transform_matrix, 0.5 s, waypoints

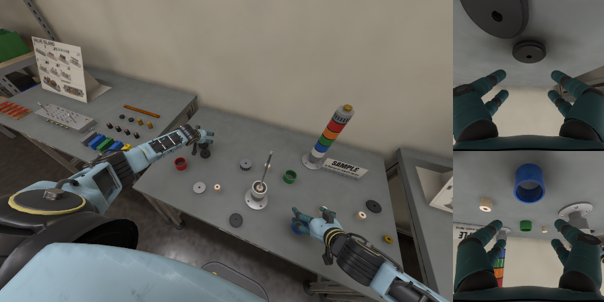R 419 -147 112, 62 29 -73, -42 91 0, 80, tips 18 -48 131, 19 48 131, -19 48 131, -19 -48 131. L 643 399 58, 67 14 -73, -21 98 0, 66, tips 18 41 126, 19 -41 126, -19 -41 126, -19 41 126. Base. Camera 123 31 709, 57 26 -78, 41 -91 0
right matrix: -0.663 -0.422 0.618 0.419 -0.308 0.907 0.289 -0.147 -0.682 0.001 -0.731 0.112; gripper: 0.080; thumb: 0.018 -0.048 0.131; index: 0.019 0.048 0.131; middle: -0.019 0.048 0.131; ring: -0.019 -0.048 0.131
left matrix: -0.715 -0.206 0.668 0.643 -0.153 0.979 0.138 0.399 -0.682 -0.004 -0.731 0.058; gripper: 0.066; thumb: 0.018 0.041 0.126; index: 0.019 -0.041 0.126; middle: -0.019 -0.041 0.126; ring: -0.019 0.041 0.126
base: 0.000 0.000 0.000

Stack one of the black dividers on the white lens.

right matrix: -0.664 -0.426 0.614 0.419 -0.312 0.905 0.290 -0.147 -0.679 0.001 -0.734 0.112; middle: -0.019 0.047 0.131; ring: -0.019 -0.047 0.131
left matrix: -0.715 -0.206 0.668 0.646 -0.153 0.979 0.138 0.400 -0.682 -0.004 -0.731 0.044; gripper: 0.062; thumb: 0.018 0.039 0.122; index: 0.019 -0.039 0.122; middle: -0.019 -0.039 0.122; ring: -0.019 0.039 0.122
